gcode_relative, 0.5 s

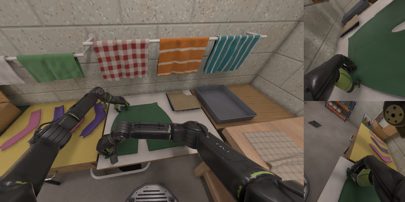R 312 222 16, 0 1 -100, 0 100 1, 0, tips 19 49 121, 25 59 126, 4 54 125, -12 50 121, -28 52 109. L 608 204 15, 2 -3 -100, -41 91 -3, 38, tips 16 -22 124, 21 -73 125, 4 -77 125, -12 -74 122, -27 -75 109. Base. Head -1 44. Camera 104 0 592, 72 -2 -69, -2 -100 0

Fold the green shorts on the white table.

T1 G91 G1 X0.3 Y0.0 Z-0.1
T2 G91 G1 X1.3 Y-2.1 Z-0.9 A0.0 B0.0 C0.0 S15.7
T2 M100 (thumb) -0.5 0.0 1.4
T2 M100 (index) 0.2 4.4 -0.9
T2 M100 (middle) 0.1 6.3 0.2
T2 M100 (ring) 0.0 9.1 0.0
T2 M100 (little) -0.1 8.8 0.1
